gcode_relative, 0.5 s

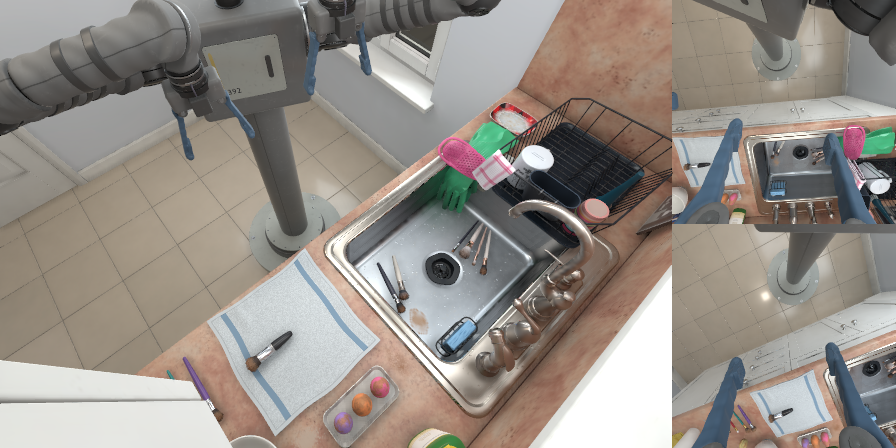R 327 -94 1183, 0 0 -100, -18 98 0, 124. L 281 191 1248, 0 0 -100, -18 98 0, 124. Camera 885 35 1745, -45 10 -89, 26 96 -2

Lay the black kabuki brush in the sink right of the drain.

T2 G91 G1 X27.8 Y-17.2 Z-13.6 A-2.1 B1.0 C6.9 S115.0
